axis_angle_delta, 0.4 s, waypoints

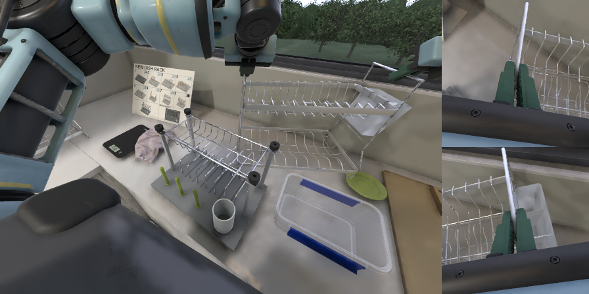R 780 -210 1219, 70 26 -66, 35 -94 0, 5. L 631 184 1218, 70 26 -66, 35 -94 0, 5. Base. Head 26 43. Camera 172 37 1353, 65 33 -68, 45 -90 0

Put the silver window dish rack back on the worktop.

right position: -1.3 -1.4 0.2; rotation: 0.06 -0.10 -0.99 4.9; gripper: 0.0
left position: 2.3 -0.2 0.4; rotation: -0.02 -0.13 -0.99 4.9; gripper: 0.0
base: 0.0 0.0 0.0
